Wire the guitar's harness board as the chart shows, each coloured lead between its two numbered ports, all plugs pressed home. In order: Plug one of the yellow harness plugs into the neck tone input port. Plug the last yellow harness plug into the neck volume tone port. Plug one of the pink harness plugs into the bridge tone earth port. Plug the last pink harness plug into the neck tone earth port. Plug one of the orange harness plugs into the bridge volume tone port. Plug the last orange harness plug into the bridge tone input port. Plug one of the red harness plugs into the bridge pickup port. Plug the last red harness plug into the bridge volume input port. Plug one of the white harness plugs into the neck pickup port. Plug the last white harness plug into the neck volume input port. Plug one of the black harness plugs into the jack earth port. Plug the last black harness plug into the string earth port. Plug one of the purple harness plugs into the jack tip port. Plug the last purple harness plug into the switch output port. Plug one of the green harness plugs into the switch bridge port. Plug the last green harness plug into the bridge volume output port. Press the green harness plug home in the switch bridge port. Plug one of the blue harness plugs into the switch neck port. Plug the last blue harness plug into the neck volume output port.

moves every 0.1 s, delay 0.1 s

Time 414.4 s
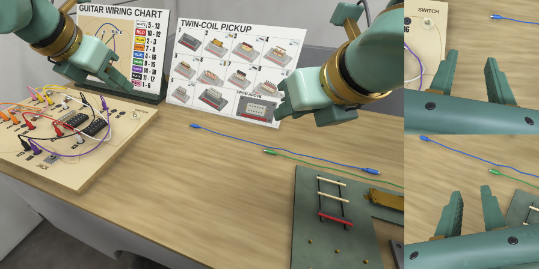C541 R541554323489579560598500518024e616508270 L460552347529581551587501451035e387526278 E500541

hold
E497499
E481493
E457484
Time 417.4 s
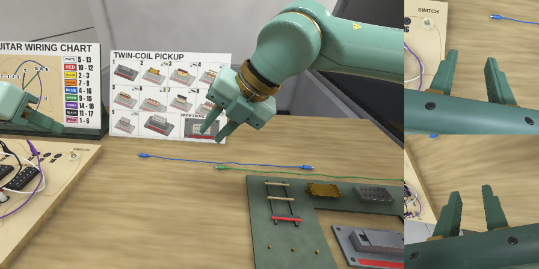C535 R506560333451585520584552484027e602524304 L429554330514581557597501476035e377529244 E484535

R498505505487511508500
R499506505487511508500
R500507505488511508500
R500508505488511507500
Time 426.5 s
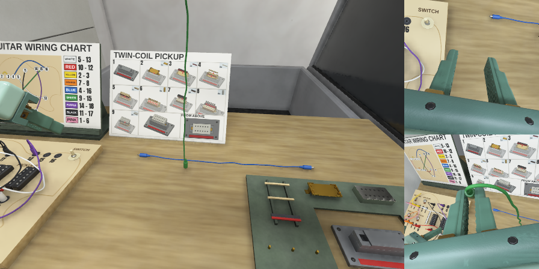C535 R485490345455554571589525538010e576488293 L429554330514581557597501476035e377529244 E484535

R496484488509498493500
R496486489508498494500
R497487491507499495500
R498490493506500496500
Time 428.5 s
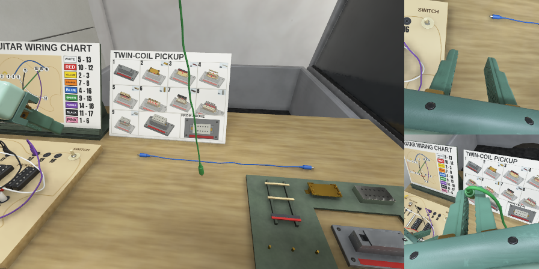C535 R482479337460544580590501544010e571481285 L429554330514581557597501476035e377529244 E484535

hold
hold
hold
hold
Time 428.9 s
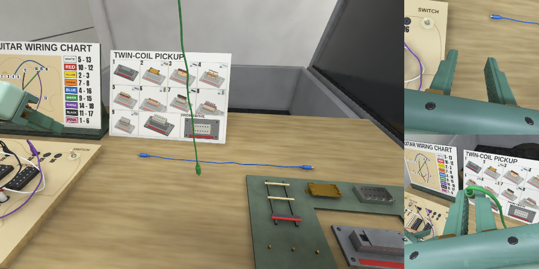C535 R482479337460544580590501544010e571481285 L429554330514581557597501476035e377529244 E484535

hold
hold
hold
hold
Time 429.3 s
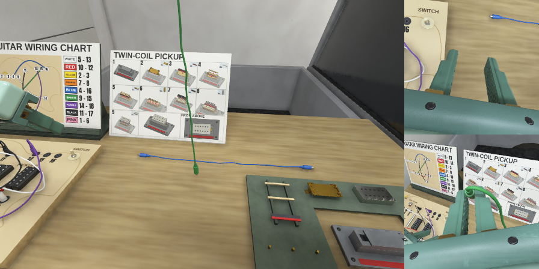C535 R482479337460544580590501544010e571481285 L429554330514581557597501476035e377529244 E484535

hold
hold
hold
hold
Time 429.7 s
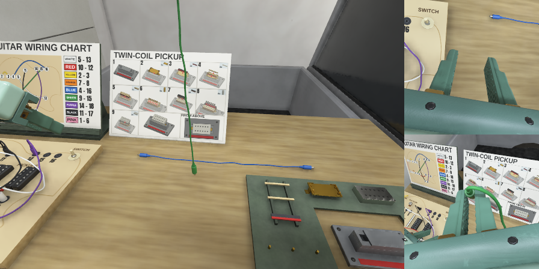C535 R482479337460544580590501544010e571481285 L429554330514581557597501476035e377529244 E484535

hold
hold
hold
hold
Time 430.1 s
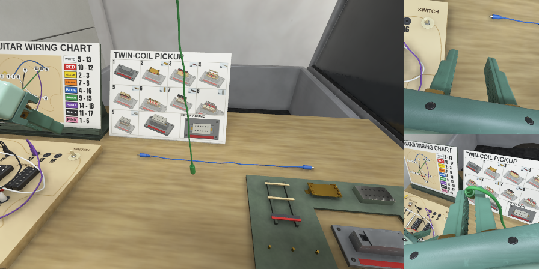C535 R482479337460544580590501544010e571481285 L429554330514581557597501476035e377529244 E484535

hold
hold
hold
hold
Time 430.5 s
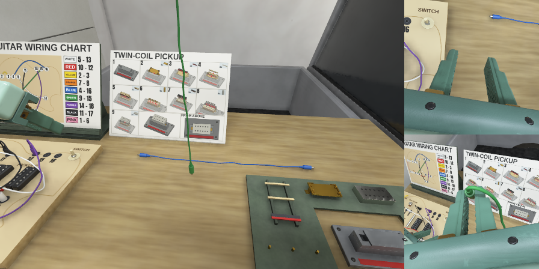C535 R482479337460544580590501544010e571481285 L429554330514581557597501476035e377529244 E484535

hold
hold
hold
hold
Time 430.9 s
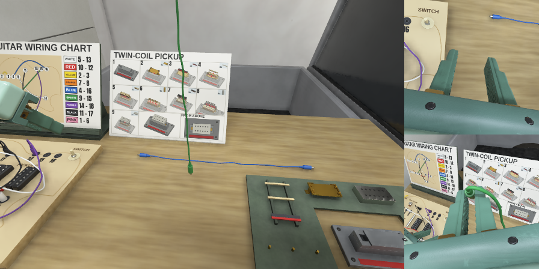C535 R482479337460544580590501544010e571481285 L429554330514581557597501476035e377529244 E484535

hold
hold
hold
hold
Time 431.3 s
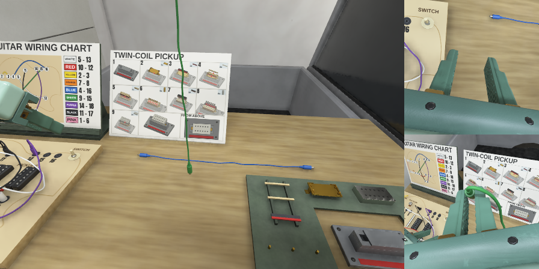C535 R482479337460544580590501544010e571481285 L429554330514581557597501476035e377529244 E484535

hold
hold
L504502499500501500500
L508504498500502500500
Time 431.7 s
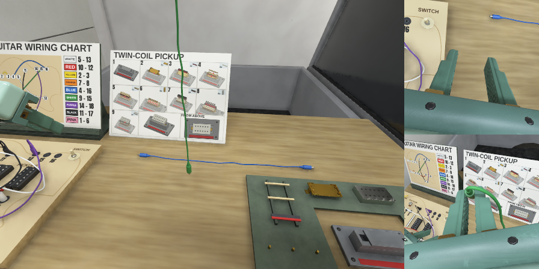C535 R482479337460544580590501544010e571481285 L429554330514581557597501476035e377529244 E484535

L514508498500504500500
L520512497500506500505
L526516496500508500500
L531519496500509500500
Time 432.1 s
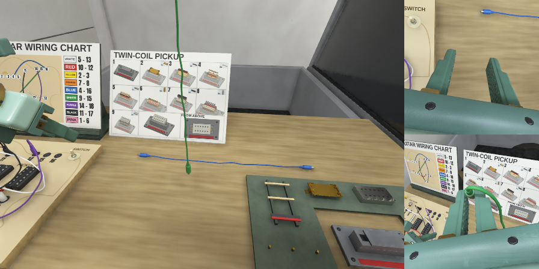C535 R482479337460544580590501544010e571481285 L436558329518581556595501469040e378530246 E484535

L535521496499510500500
L537522495499510500500
L536522495500510500500
L536523494500510500500
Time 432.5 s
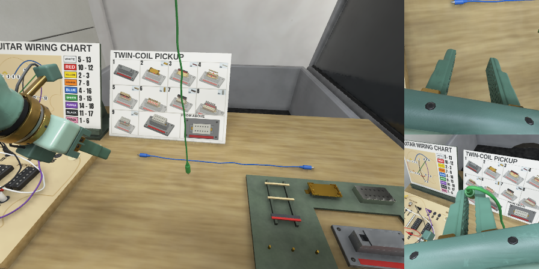C535 R482479337460544580590501544010e571481285 L451568327525581552590500456040e381534252 E484535

L536522495500511500500
L536522495500511500500
L536522496500510500500
L536522496500510500504
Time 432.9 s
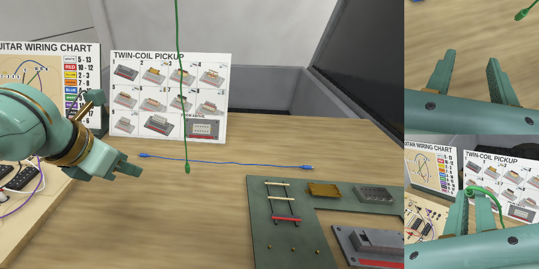C535 R482479337460544580590501544010e571481285 L467578325533582547582501442040e387539260 E484535

L534520499500509499500
L531518503500507499497
L526514506500505500500
L520511506500503500500
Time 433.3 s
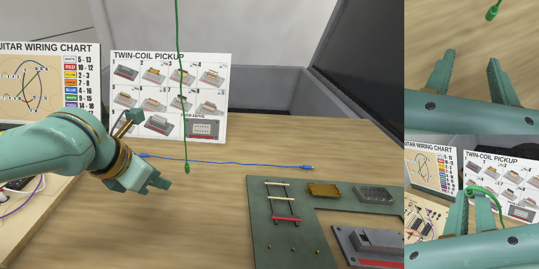C535 R482479337460544580590501544010e571481285 L481586326539582543574500433042e394545268 E484535

L513507506
L508503505
L504501503
L501500501500500500500
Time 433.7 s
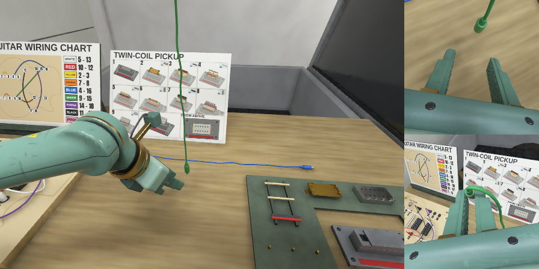C535 R482479337460544580590501544010e571481285 L486589328539582542573500432042e400547272 E484535

hold
hold
L501499500
L503498502500500500496
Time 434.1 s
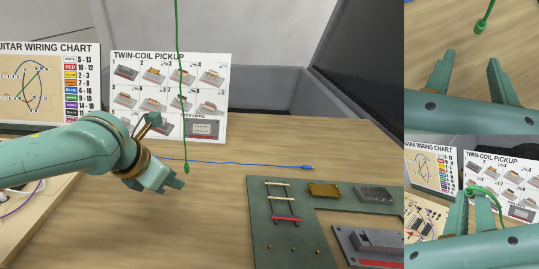C535 R482479337460544580590501544010e571481285 L486589329539582542573500432042e400547272 E484535

L505498505
L508498507500500500496
L510497509
L511497510500500500497
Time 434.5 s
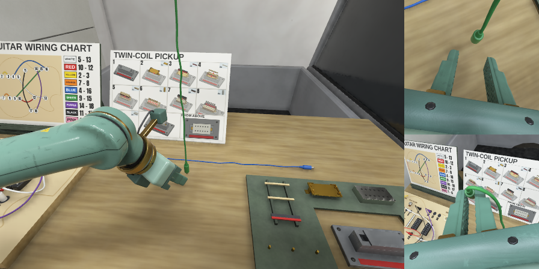C535 R482479337460544580590501544010e571481285 L489589331539582542573500431033e403547274 E484535

L510497509
L508497508
L506497506
L504498503
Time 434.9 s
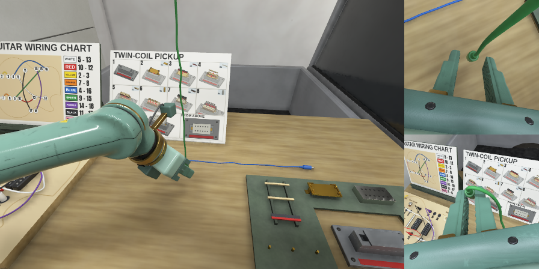C535 R482479337460544580590501544010e571481285 L493588335539582541573500431030e408547277 E484535

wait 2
L500500500
hold
L500499500500501500470
L500499499
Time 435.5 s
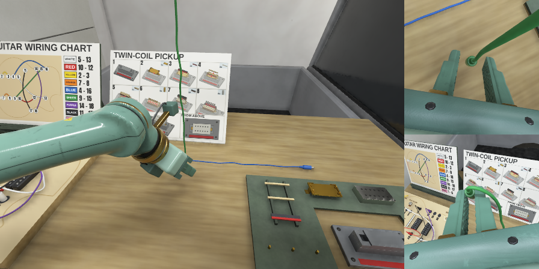C535 R482479337460544580590501544010e571481285 L493588336539582542573500431030e409547277 E484535

hold
hold
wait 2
L498497499500498500500
R500500499500500499500 L494494498500496500500
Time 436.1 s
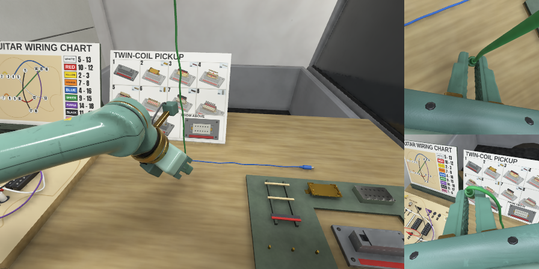C535 R482479337460544580590501544010e571481285 L493587336540582541572500431010e409547277 E484535

R502502498 L490490497500494500500
R505506497499500499500 L486487497500492500500
R509511497497500498500e507507508 L482483496500489500500
R512517496495500497500 L478479496500487500500
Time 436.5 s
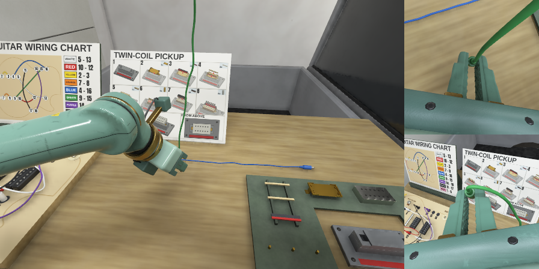C535 R483480337461545580590500544010e572481285 L489584335536582545578500437010e406543276 E484535

R516523496493500497500 L475478495500486501500
R518527494492499496500 L475477494500485501500
R521529493491499495500 L475477494500485500500
R522530493491500495500 L475477494500485500500
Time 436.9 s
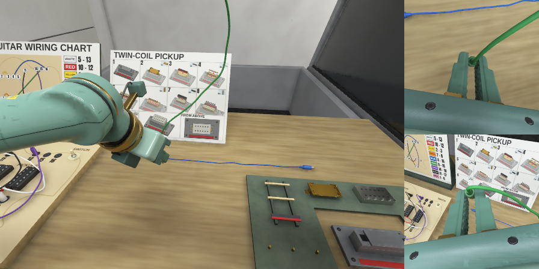C535 R489490335462554575589500545010e578485288 L479574333526582552589500455010e400535272 E484535

R521530493491500495500 L475477494499485500500
R522531493491499495500 L474476493499485500500
R522531493491499495500 L475477493500485500500
R522531493490500495500 L476478494500486501500
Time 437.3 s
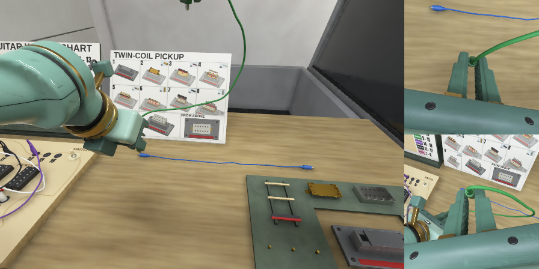C535 R499503332466566567589499546010e586489290 L468565331514582556597499476010e396526266 E484535

R521531493490500495500 L479481495499488501500
R521531493491499495500 L483484496499490500500
R522531493491499495500 L488489497500493500500
R522530493491500495500 L493493498500496500500
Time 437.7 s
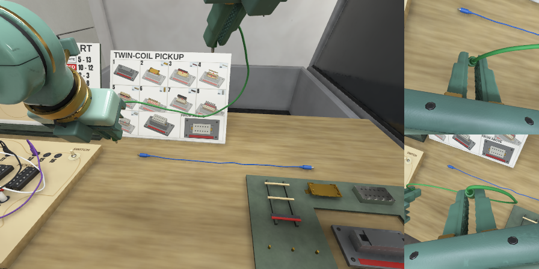C535 R508517330470576557588499547010e594494291 L459556328504582557600500494010e394518261 E484535

R522529492491500495500 L497497499500498501500
R522530492491499495500
R522530493491499495500 L500499499
R522530493491499495500
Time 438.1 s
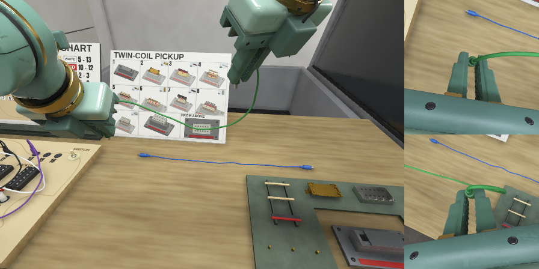C535 R518530327475585546588499548010e601500291 L457555328501582557600500498010e394516260 E484535

R521529493491500495500
R520527493492500495500
R517523494493499496500
R514519495494499497500
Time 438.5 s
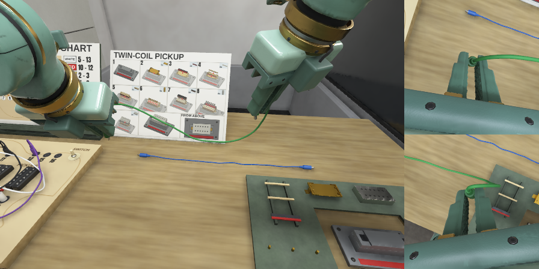C535 R527543324481592535588499548010e607506291 L456555328501582557600500498010e394516260 E484535

R510513496496500497500
R506508497498500498500
R503503499499500499500
hold
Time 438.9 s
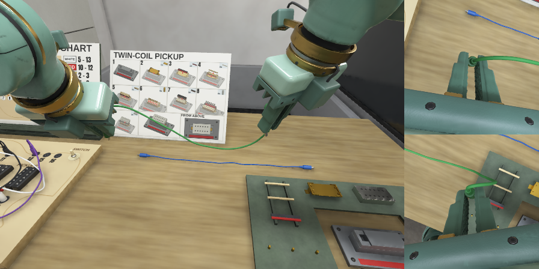C535 R531549322485594529587499549010e609510291 L456555328501582557600500498010e394516260 E484535

hold
hold
B500501500
R500499499 B501506499
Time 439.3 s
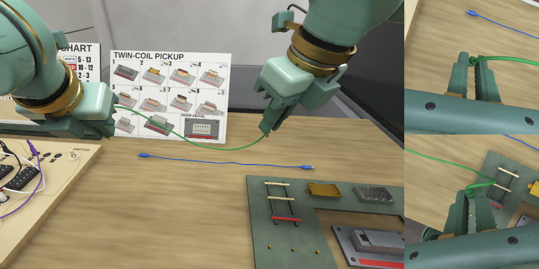C535 R531549322485595528587499549010e610510291 L456555328501582557600500498010e394516260 E484535

B502513497
B502520495
L498500499500500499500 B503527494
B504534493
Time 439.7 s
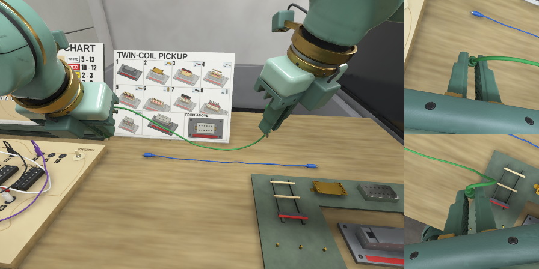C535 R531549322485595528587499549010e611510292 L456555328501582557600500498010e395516260 E484535

B505540491
B505546490
B506551489
B507555488
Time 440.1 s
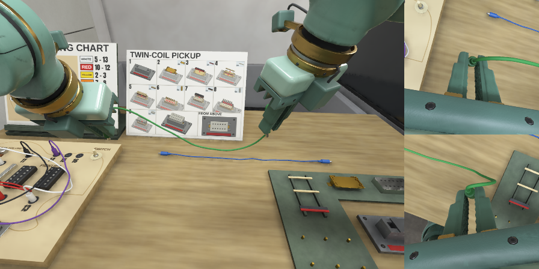C535 R531549322485595528587499549010e612510292 L456555328501582557600500498010e396517260 E484535

B508560487
B508564486
B508566486
B508570485
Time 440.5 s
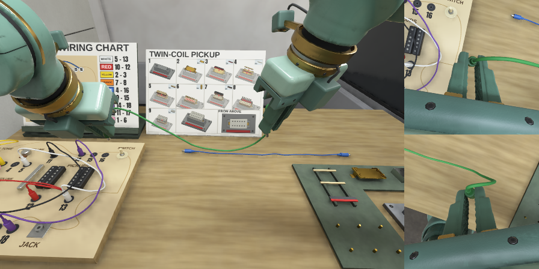C535 R531549322485595528587499549010e613510292 L456555328501582557600500498010e397517260 E484535

L500499500 B509571485
B509572485
B509572485
B509571485
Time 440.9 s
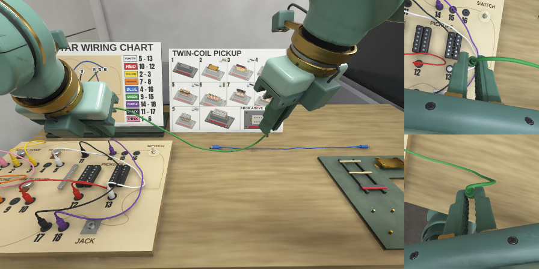C535 R531549322485595528587499549010e613510292 L456555328501582557600500498010e397517260 E484535

B509570485
B509568485
B508565486
B508562487
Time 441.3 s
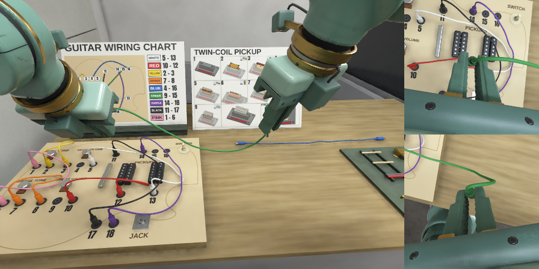C535 R531549322485595528587499549010e613510292 L457555328501582557600500498010e397517260 E484535

B507558487
B506554488
B506549490
B506544491
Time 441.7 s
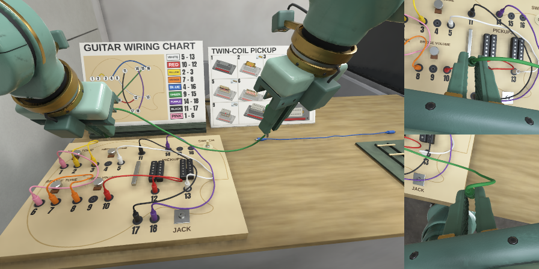C535 R531549322485595528587499549010e612510292 L457555328501582557600500498010e396517260 E484535

B505537492
B503530493
B502524495
B502518496
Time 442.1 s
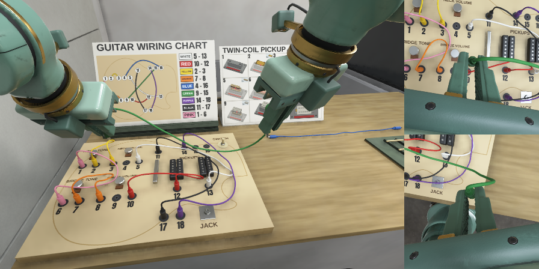C535 R531549322485595528587499549010e611510292 L457555328501582557600500498010e395517260 E484535

B502511498
hold
hold
hold
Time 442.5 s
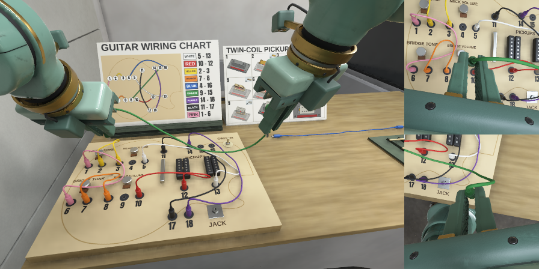C535 R531549322485595528587499549010e610510291 L457555328501582557600500498010e394517260 E484535

hold
hold
hold
hold
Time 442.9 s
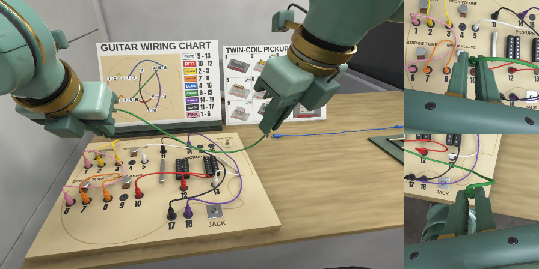C535 R531549322485595528587499549010e610510291 L456555328501582557600500498010e394517260 E484535

E503501
E521508
E545517
E562524
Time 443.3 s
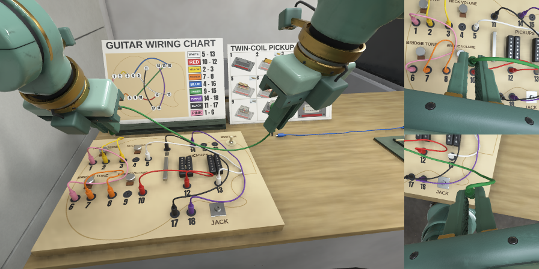C536 R535549321486595529589499545010e612509287 L461554330504582557600500494010e395516265 E487536

E558522
hold
hold
hold
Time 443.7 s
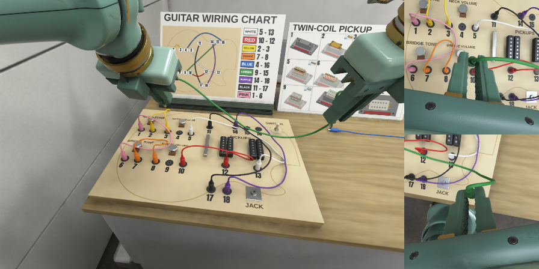C541 R555547312493595531597499525010e623507262 L484552337516582555596500472010e406514288 E499541

hold
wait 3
L500502499
L499506498500499500500
L499511498
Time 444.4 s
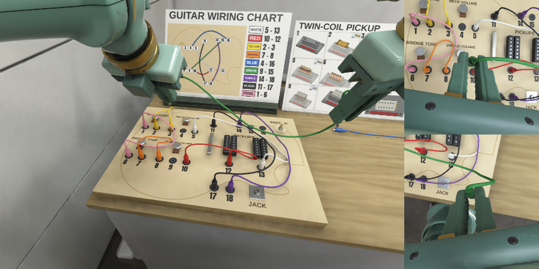C541 R556547312493595532597499524010e623507260 L486553337517582555596500471010e407514289 E500541

L499515497500498500500
L498521496500497500500
L497526495500497500500
L497528495500497500500
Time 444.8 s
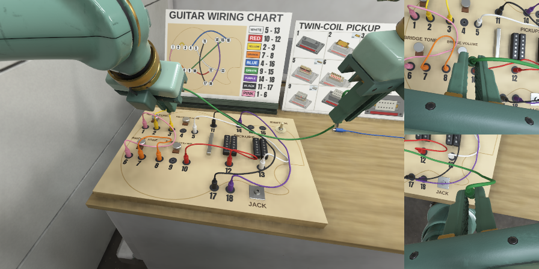C541 R556547312493595531597499524010e623507260 L485560336515582555597500474010e406517290 E500541

L497528495500496500500
L497527495500497500500
L498527496500498500500
L498526498500498500500
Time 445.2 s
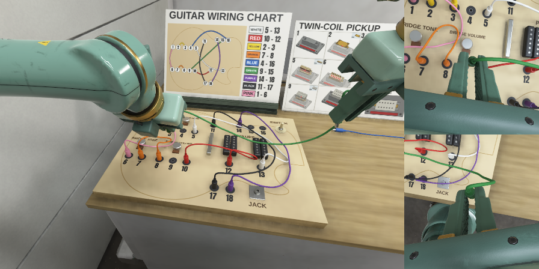C541 R556547312493595531597499524010e623507260 L484572335512582556598500479010e406522292 E500541

L499526499500498500500
L500524499
L500522500
L500518500
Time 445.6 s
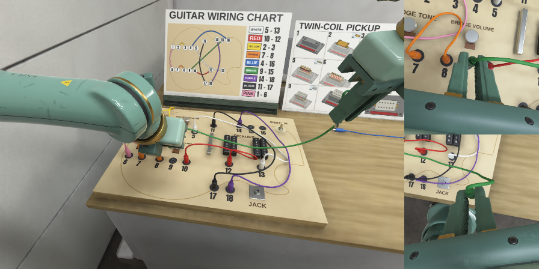C541 R556547312493595531597499524010e623507260 L483583334511582556598500481010e406528293 E500541

L500514500
L500510500
L500506500
L500502500
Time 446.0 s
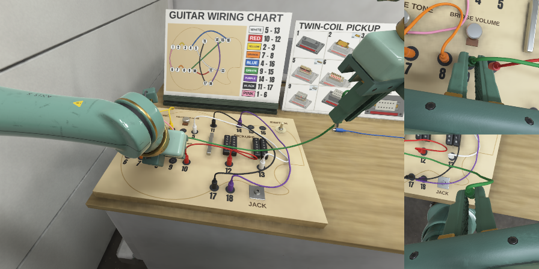C541 R556547312493595532597499524010e623507260 L483590335511582556598500481010e407533294 E500541

hold
hold
L500501499
L500503500
L500503500
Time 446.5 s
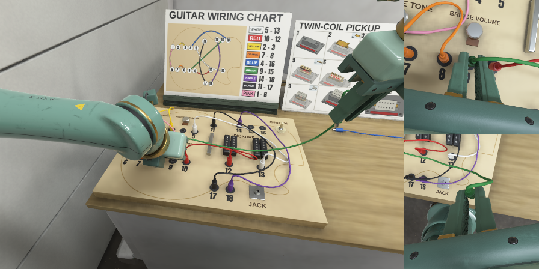C541 R556547312493595532597499524010e623507260 L483591335511582556598500481010e407534294 E500541

L500503500
L500503499
L500502499
L500502499
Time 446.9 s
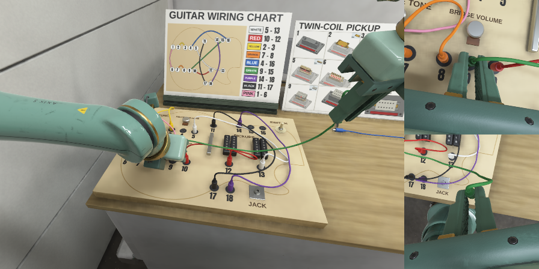C541 R556547312493595531597499524010e623507260 L484593335511582556598500481010e407535295 E500541

L500503500
L500504500
L500504500
L500505500
